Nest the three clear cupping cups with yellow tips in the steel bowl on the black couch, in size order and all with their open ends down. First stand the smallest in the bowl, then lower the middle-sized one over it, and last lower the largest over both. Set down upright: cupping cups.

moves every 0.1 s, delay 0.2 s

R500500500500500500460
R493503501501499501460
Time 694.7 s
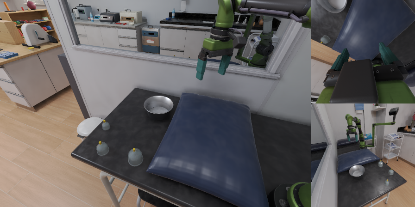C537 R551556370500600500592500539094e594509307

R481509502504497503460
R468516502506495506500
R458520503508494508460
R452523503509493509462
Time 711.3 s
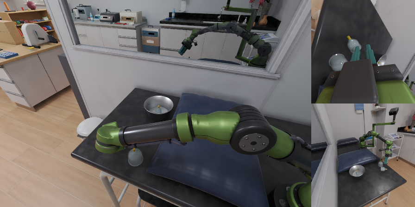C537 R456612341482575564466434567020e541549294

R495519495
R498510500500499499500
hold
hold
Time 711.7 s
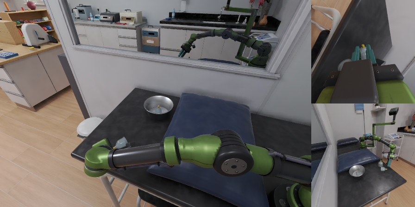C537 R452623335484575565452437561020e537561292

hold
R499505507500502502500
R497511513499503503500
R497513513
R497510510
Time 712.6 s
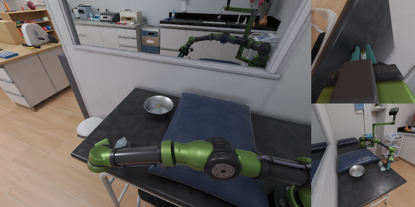C537 R450629340484575564454437563020e535570294

R500500500500500500480
hold
hold
hold
hold
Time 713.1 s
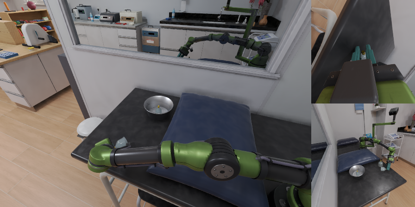C537 R450629340484575564454437563012e535570294

hold
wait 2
R501488502501507505500
R503476506503515511500
R507467513504521517500
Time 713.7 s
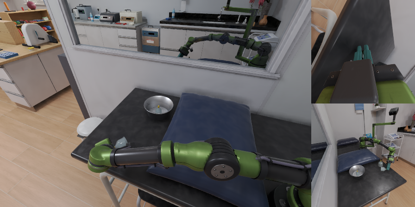C537 R450629341484575564456436563009e535570294

R513464520505525521500
R519464527506526524500
R524469531506526525500
R527473535506525525500
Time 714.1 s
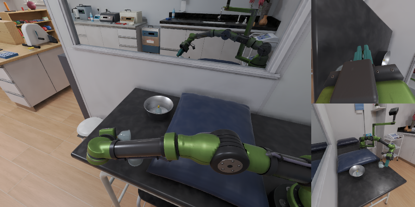C537 R455614347488566574498425566009e537562293

R528477537506523525500
R530481538507522525500
R531484538507521525500e511482509
R532486539507519525500
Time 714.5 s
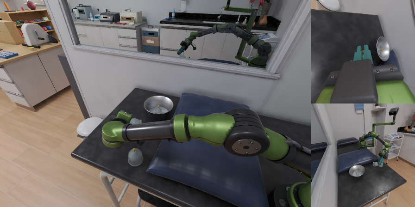C537 R467603363493555583549429551009e542549296

R532488539508517524500
R533490539508517524500
R533491539508516525500
R534494539508514525500
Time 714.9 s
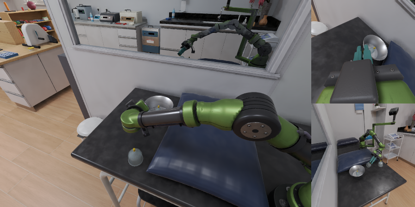C537 R481597380499543590583450524009e546542299

R533498538508513524500
R530502535508511522500
R527506530507509519500
R519509521505507513500
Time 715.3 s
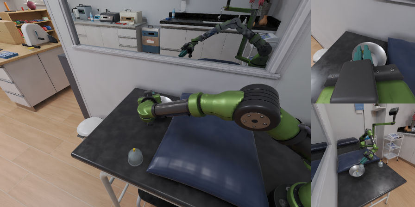C537 R497595399506531595599486499009e549540305

R511510513503504507500
R504506505
R502502501500500501500
hold
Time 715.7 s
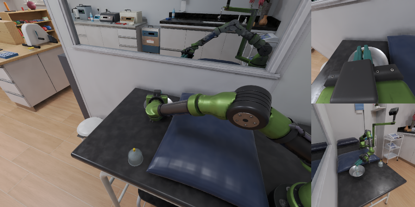C537 R503599406508527596600499492009e548542307

hold
R499506500
R499513500
R500519500
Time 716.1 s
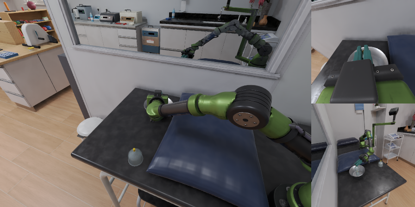C537 R503599406508527596600500492009e548542307

R500521500
R500519500e496511505
R500515500e498509505
R500510500
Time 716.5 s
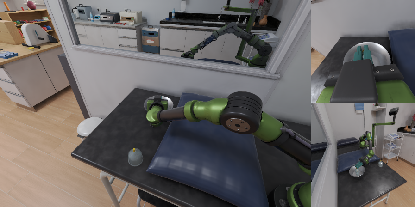C537 R503607406508527596600500492009e546547308

R500506499
hold
R500501500
hold
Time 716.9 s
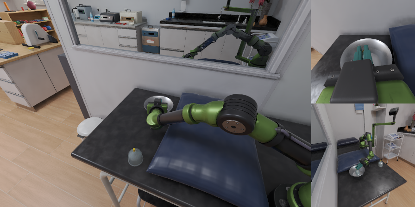C537 R503611406508527596600500492009e546550309

hold
R500500500500500500522
hold
hold
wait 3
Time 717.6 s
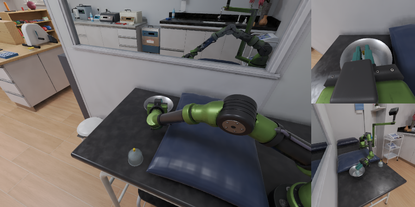C537 R503611406508527596600500492021e545550309

hold
hold
R497494490498500500500
R493489479495501501500
R488489466492501501500
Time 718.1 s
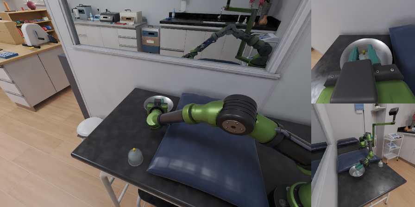C537 R503611406508527596600500492031e545550309

R485491455489500501500
R483494449488500501500
R483496448488501501500
R483498448488500501500
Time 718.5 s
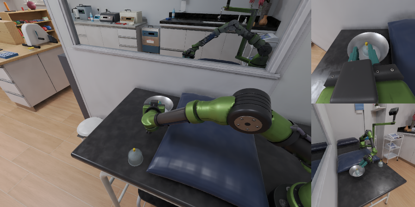C537 R498607391508538592600500492031e548541304

R483498447487500501500
R483499447487501501500
R483499446487501501500
R483501446487500501500e500498497
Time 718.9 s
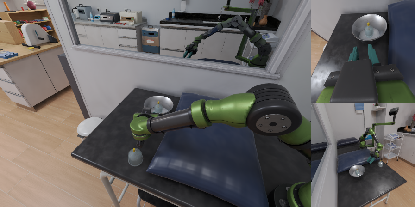C537 R491606368507555583600500491031e550535297

R483502447488500501500e499501499
R484504451488501501500e496505498
R485506455489500501500e494507498
R489507468492500501500e495507498
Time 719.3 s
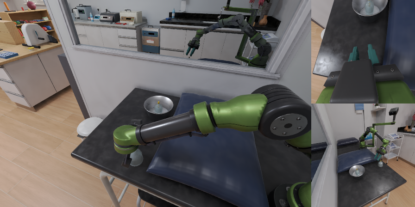C537 R483606344506570571600500491031e550534294

R493507480495500500500e495506498
R496504490
R499502497499500500500
hold
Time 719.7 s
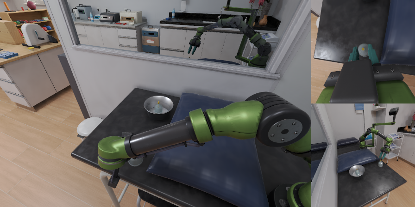C537 R478608329506578562600500491031e548537293

hold
R500508509
R500516517
R501516514
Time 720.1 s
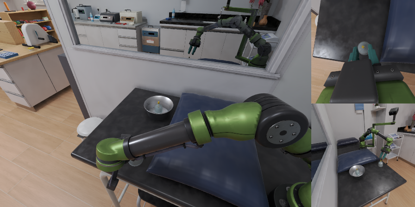C537 R477609328506579561600500491031e547537293

R500510506
R500504502
R500501501
hold
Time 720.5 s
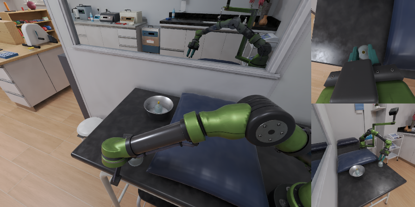C537 R478615333506579561600500491031e546540295

R500500500500500500469
hold
hold
hold
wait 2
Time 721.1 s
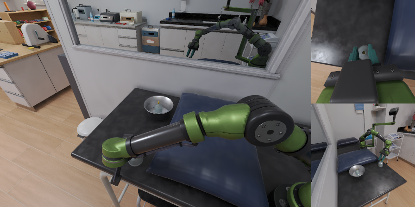C537 R478615334506579561600500491019e546540295

hold
hold
R502490505
R504480513
R508475525
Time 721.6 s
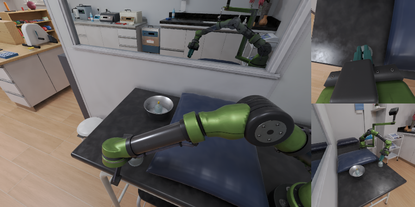C537 R478615333506579561600500491009e546540295

R513476534
R515478541
R515481544500499500500
R514483545
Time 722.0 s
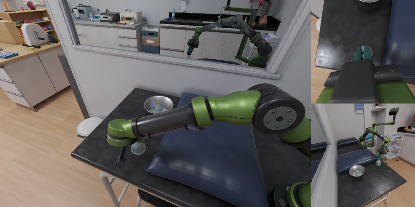C537 R481605344506579561600500491009e551535299

R514485544
R515486545
R516488546501499500500
R517489546
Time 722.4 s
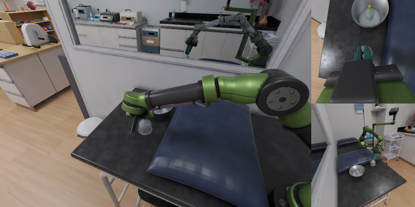C537 R488598363505579561600500491009e556531307

R516489546
R516491546
R516492545500499500500
R514494542
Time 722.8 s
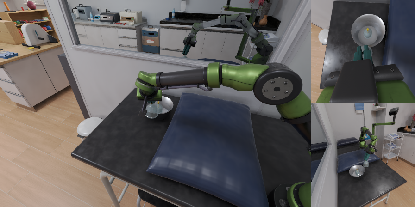C537 R496592386505579561600500492009e561533317

R512496537
R509500527
R506503517
R503503508
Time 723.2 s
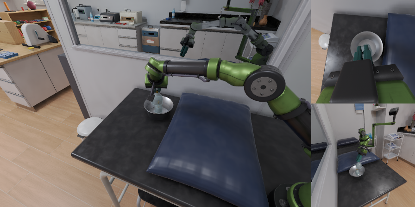C537 R501590402504579561600500493009e563537323

hold
hold
R500506500
R500514500e502502505
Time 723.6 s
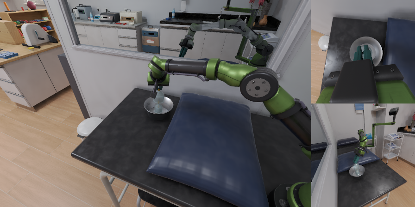C537 R503591407504579561600500493009e563539326

R500521500
R499524500
R499521500
R500517500
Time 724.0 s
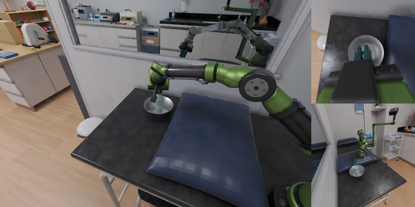C537 R503598407504579561600500493009e563540327

R500511500
R500506500
R500503500
hold
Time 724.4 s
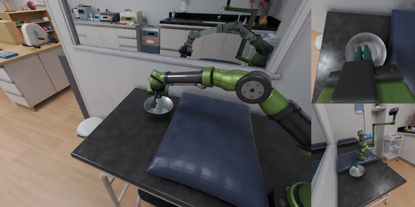C537 R503604407504579561600500493009e562542328

hold
R500501500500500500521
hold
hold
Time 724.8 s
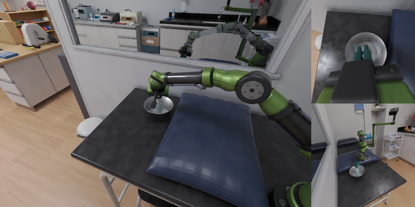C537 R503605407504579562600500493009e562542328

hold
R500499500
hold
hold
hold
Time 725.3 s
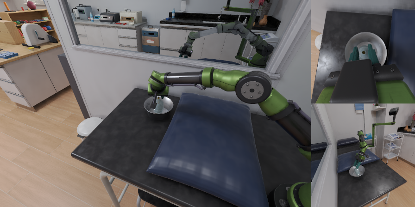C537 R503605407504579561600500493030e562542328

R500491499
R500481496500500500540
R499474489500500500540
R499472481500500500540
R499472471500500500540
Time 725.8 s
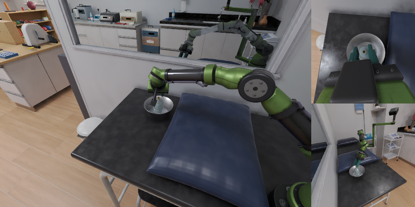C537 R503599406504579562600500493030e563540327

R498475463500500500540
R498480461499500500539
R498486465
R499493479
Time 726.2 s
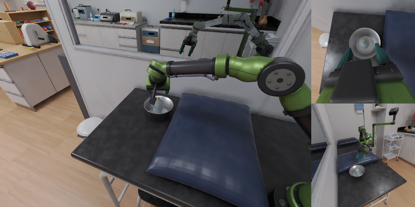C537 R502587390503579562600501494080e567527317

hold
hold
hold
hold
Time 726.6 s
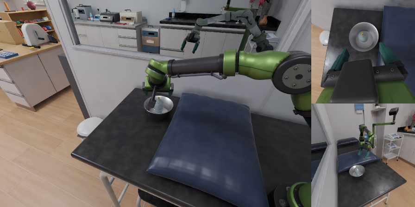C537 R502585384504579561600500494094e567525314

hold
hold
hold
hold
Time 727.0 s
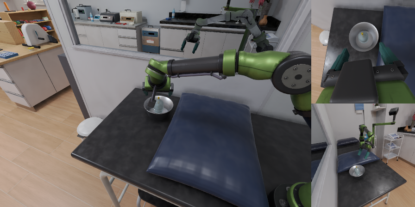C537 R502585385504579561600500493094e567525314

hold
hold
hold
hold
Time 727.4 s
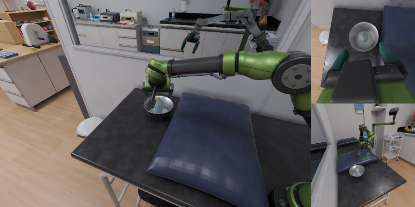C537 R502585385504579561600500493094e567525314

done
